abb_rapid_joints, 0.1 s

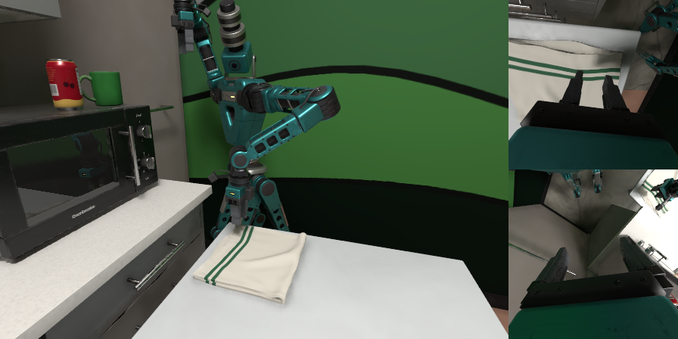R joints 161 1 -109 67 -19 107 -116, 281 34 1362, 0 0 -100, 0 100 0, 94. L joints 74 101 -108 120 -101 58 -31, 248 438 825, 0 -6 -100, -78 -63 4, 38. Torso joints 213. Camera 573 1191 1259, -43 -85 -31, -89 45 0
T_ROB_R: MoveAbsJ [161.2,0.8,-109.4,66.6,-18.8,106.8,-116.1], vmax, fine, tool0;
T_ROB_R: g_MoveTo 94.0;
T_ROB_L: MoveAbsJ [73.5,101.3,-107.5,119.6,-101.0,58.2,-31.0], vmax, fine, tool0;
T_ROB_L: g_MoveTo 37.9;
Set_torso [213.5];

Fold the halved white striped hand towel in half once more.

T_ROB_L: MoveAbsJ [70.3,103.0,-107.7,125.4,-108.0,57.4,-40.3], vmax, fine, tool0;
